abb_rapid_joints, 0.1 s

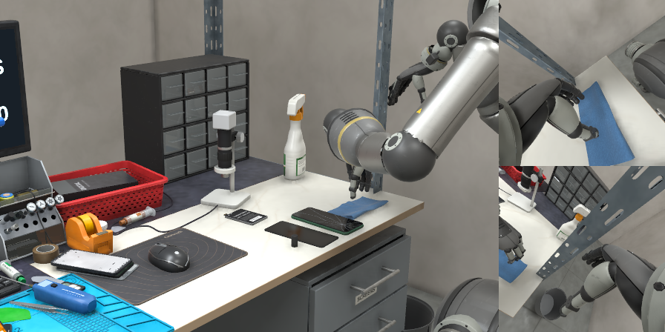R joints 21 -2 -35 136 -17 -115 25, 431 -26 982, 0 0 -100, 100 0 0, 81, tips 13 -10 103, 18 89 104, 3 90 105, -11 90 102, -24 88 86. L joints 23 41 -34 103 68 -69 -50, 447 150 796, -3 4 -100, -17 98 4, 57, tips 12 -5 105, 18 -74 106, 3 -74 106, -10 -75 102, -23 -76 92. Torso joints 263. Camera -411 1478 1344, 65 -70 -30, -74 -68 0
T_ROB_R: MoveAbsJ [20.6,-1.7,-35.3,135.7,-17.1,-114.9,24.8], vmax, fine, tool0;
T_ROB_R: g_MoveTo 80.6;
T_ROB_R: Set_thumb [12.5,-10.4,103.3];
T_ROB_R: Set_index [17.7,89.0,104.3];
T_ROB_R: Set_middle [3.3,89.6,105.3];
T_ROB_R: Set_ring [-10.5,89.9,102.2];
T_ROB_R: Set_little [-23.7,87.8,85.8];
T_ROB_L: MoveAbsJ [22.9,40.7,-34.2,103.5,68.3,-68.8,-49.9], vmax, fine, tool0;
T_ROB_L: g_MoveTo 56.6;
T_ROB_L: Set_thumb [12.4,-4.6,104.7];
T_ROB_L: Set_index [17.7,-73.8,105.6];
T_ROB_L: Set_middle [3.2,-73.8,105.5];
T_ROB_L: Set_ring [-10.4,-74.7,102.3];
T_ROB_L: Set_little [-23.2,-75.6,91.5];
Set_torso [262.6];

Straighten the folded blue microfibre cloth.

T_ROB_L: MoveAbsJ [24.1,41.1,-35.2,101.9,72.8,-70.2,-58.7], vmax, fine, tool0;
T_ROB_L: g_MoveTo 61.9;
T_ROB_L: Set_thumb [12.4,-2.6,104.6];
T_ROB_L: Set_index [17.7,-75.8,105.6];
T_ROB_L: Set_middle [3.2,-75.8,105.5];
T_ROB_L: Set_ring [-10.4,-76.7,102.3];
T_ROB_L: Set_little [-23.2,-77.6,90.5];
